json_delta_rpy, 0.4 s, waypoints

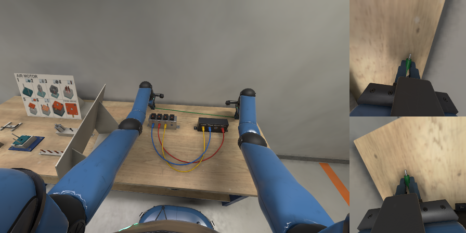R 740 -386 16, 16 -14 -98, -98 8 -18, 13. L 786 242 16, 26 -2 -97, 96 -6 26, 13. Base. Camera 109 8 643, 69 6 -73, 9 -100 0

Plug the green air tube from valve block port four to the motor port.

{"right": {"position": {"x": 1.2, "y": -0.4, "z": 96.8}, "rotation": {"roll": 0.0, "pitch": 0.1, "yaw": -0.1}, "grip": 0.00}, "left": {"position": {"x": 0.9, "y": -0.6, "z": 96.8}, "grip": 0.00}, "base": {"forward": 0.1, "left": 0.0, "turn_left": 0.0}}
